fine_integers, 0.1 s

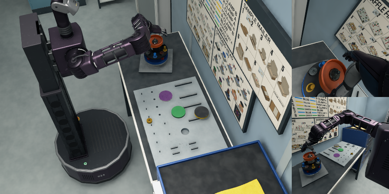R 516 85 194, -1 2 -100, 98 21 0, 81, tips 13 -22 96, 18 101 97, 3 101 98, -10 102 95, -23 96 79. Base. Camera 131 -1399 1577, 12 61 -78, 96 -28 -7
51611,8479,19370,-19672,-24274,-125,8060,1280,-2246,9602,1771,10101,9685,285,10101,9834,-1024,10183,9502,-2349,9639,7928,0,0,0

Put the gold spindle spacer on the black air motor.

51162,7212,21919,-19676,-24274,-121,8060,1246,-2263,9614,1777,10062,9685,293,10092,9822,-1037,10119,9545,-2417,9856,7706,-1,-1,-1
